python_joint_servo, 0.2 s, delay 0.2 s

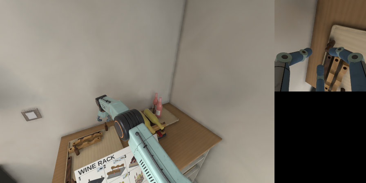R joints -10 59 43 -6 51 -149, 778 119 153, 40 0 -92, -87 31 -38, 44, tips 0 -29 147, 26 15 147, -26 15 147. Torso joints 321. Base. Camera 50 168 743, 80 -41 -44, -45 -89 0
arm.servo_j([-0.174, 1.035, 0.749, -0.103, 0.882, -2.605])
arm.gripper.move(0.044)
arm.move_thumb(0.000, -0.029, 0.147)
arm.move_index(0.026, 0.015, 0.147)
arm.move_middle(-0.026, 0.015, 0.147)
torso.move(0.321)
base.move(0.000, 0.000, 0.000)

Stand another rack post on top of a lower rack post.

arm.servo_j([-0.172, 1.059, 0.772, -0.106, 0.835, -2.601])
arm.move_thumb(0.000, -0.030, 0.146)
arm.move_middle(-0.027, 0.016, 0.146)
